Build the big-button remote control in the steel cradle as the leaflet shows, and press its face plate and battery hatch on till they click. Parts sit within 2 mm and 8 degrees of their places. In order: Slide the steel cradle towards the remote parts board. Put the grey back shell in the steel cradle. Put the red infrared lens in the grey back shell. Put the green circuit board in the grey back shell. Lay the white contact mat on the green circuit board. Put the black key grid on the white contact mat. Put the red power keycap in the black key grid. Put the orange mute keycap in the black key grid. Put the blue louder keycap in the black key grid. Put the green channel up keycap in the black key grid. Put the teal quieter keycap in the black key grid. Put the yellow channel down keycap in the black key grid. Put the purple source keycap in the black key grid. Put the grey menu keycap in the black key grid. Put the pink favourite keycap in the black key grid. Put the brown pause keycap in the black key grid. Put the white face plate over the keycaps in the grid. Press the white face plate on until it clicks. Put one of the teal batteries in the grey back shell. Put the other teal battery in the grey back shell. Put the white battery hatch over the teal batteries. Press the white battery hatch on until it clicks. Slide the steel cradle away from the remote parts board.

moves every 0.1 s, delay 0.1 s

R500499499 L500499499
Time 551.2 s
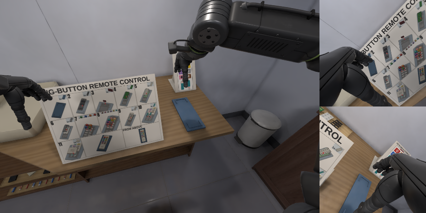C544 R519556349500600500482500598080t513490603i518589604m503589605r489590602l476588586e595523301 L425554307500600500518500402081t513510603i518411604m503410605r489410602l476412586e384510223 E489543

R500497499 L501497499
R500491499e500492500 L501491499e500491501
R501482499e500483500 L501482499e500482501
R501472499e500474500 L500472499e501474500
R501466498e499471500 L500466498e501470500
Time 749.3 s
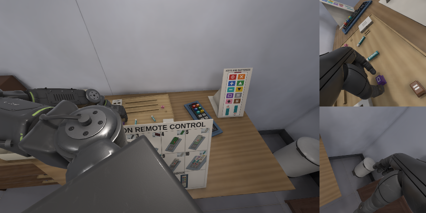C550 R615554268500600500580500560080t513490603i518589604m503589605r489590602l476588586e606521179 L450641347500600500401500485015t513480605i513442606m505464563r492466555l482467550e398552296 E553549

Lt500494500i500506500
L500500499i501506500
L500500499t500495500i501507500
Lt500495500i501506500
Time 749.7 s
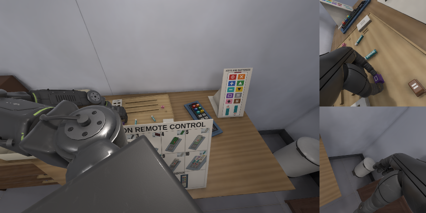C550 R615554268500600500580500560080t513490603i518589604m503589605r489590602l476588586e606521179 L450643347500600500401500485007t513475605i513447606m505464562r492466555l482467550e398553296 E553549

Lt500498499i500503499
Lt500494498i500507497m500500499l500500499
Lt501489496i502511495m500500497r500500497l500500498
Lt501487496i502512496l501500498
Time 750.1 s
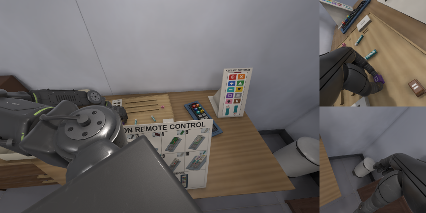C550 R615554268500600500580500560080t513490603i518589604m503589605r489590602l476588586e606521179 L450643347500600500401500485005t513474605i513449606m505464562r492466555l482467550e398553296 E553549

L500498499m500500497l501500498
L500489499m500500497r499500498l501500498
L503480499r499500498
L516473501499499501500m500500497r500500498l500500498
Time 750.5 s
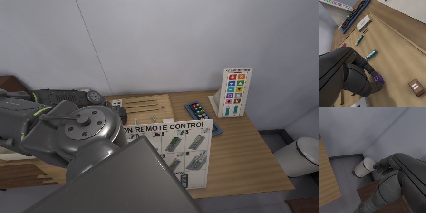C550 R615554268500600500580500560080t513490603i518589604m503589605r489590602l476588586e606521179 L450642347500600500401500485004t513473604i513450605m505464559r492466552l483467548e398552296 E553549

L534472503498497502500
L553479505497496503500m500500497r500500498l500500498
L566487507497495503500
L574494507496495503500
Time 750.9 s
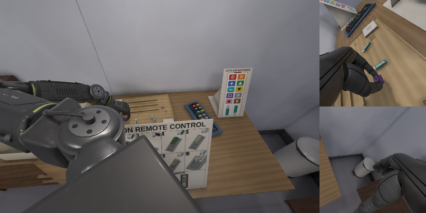C549 R615554268500600500580500560080t513490603i518589604m503589605r489590602l476588586e606521179 L460634349497600498402497482004t513473604i513450605m506463555r492466549l482467545e402543306 E553549

L578498506496495502500m500499498r500499498l500499499e540492568
L580499505496495501500
L581499505496495501500
L580498505496495501500
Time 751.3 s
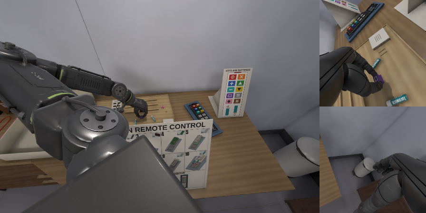C550 R615554268500600500580500560080t513490603i518589604m503589605r489590602l476588586e606521179 L480633350494600494403493478005t513473604i513450605m506463553r492465548l482466544e411541321 E553549

L579498507496494502500r500499499l500499499
L579498508496494502500
L579498509496494503500
L578497508496494503500
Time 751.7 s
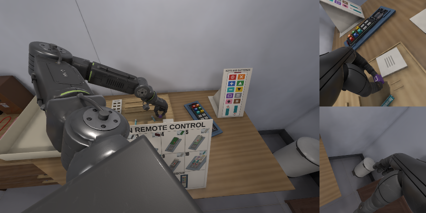C550 R615554268500600500580500560080t513490603i518589604m503589605r489590602l476588586e606521179 L505633352492599488404489474005t513473604i513450605m506462553r492464547l482465543e424549336 E553549

L578497508496494503500
L578497508496494502500
L578497508496495502500e569524523
L575498508496495502500e571520518
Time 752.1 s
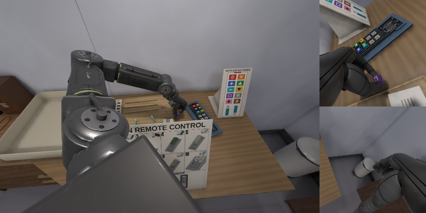C550 R615554268500600500580500560080t513490603i518589604m503589605r489590602l476588586e605521178 L529633355490598482406485469005t513473604i513450605m506462553r492464547l482465543e442560346 E553549

L571498507497495502500
L558502506497496502500
L542505504498497501500
L524505502
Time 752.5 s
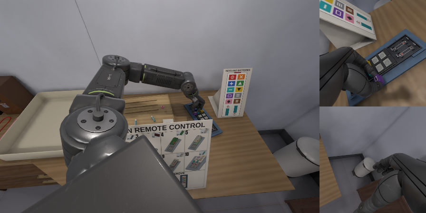C550 R615554268500600500580500560080t513490603i518589604m503589605r489590602l476588586e605521178 L551633357488597477408481465005t513473604i513450605m506462553r492464547l482465543e462566351 E553549

hold
hold
hold
hold
